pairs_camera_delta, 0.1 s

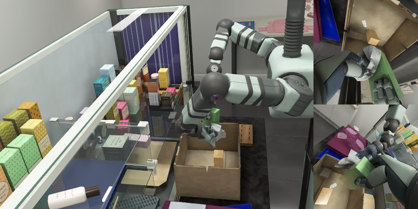R 239 48 1405, 14 92 36, -55 37 -75, 38, tips 14 13 105, 18 64 106, 4 64 105, -10 64 102. L 230 104 1388, 57 -39 72, -35 -91 -22, 0, tips 8 -39 103, 18 -39 105, 3 -45 108, -10 -38 102. Base. Camera 1093, -11 -88 -46

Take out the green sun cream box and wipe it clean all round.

R: position x=-1 y=+0 z=+0 rotation rx=-0.1 ry=+0.0 rz=+0.1 grip=-15 thumb thumb_x=+3 thumb_y=+33 thumb_z=-10 index index_x=-1 index_y=-18 index_z=-4 middle middle_x=+0 middle_y=-10 middle_z=-3 ring ring_x=-1 ring_y=-3 ring_z=-1 | L: position x=+0 y=+17 z=+12 rotation rx=+0.1 ry=+0.0 rz=+0.1 thumb thumb_x=+8 thumb_y=-25 thumb_z=-14 index index_x=-3 index_y=+16 index_z=-8 middle middle_x=+2 middle_y=+16 middle_z=-9 ring ring_x=+0 ring_y=+0 ring_z=+0 | base forward=+0 left=+0 turn_left=+0.0
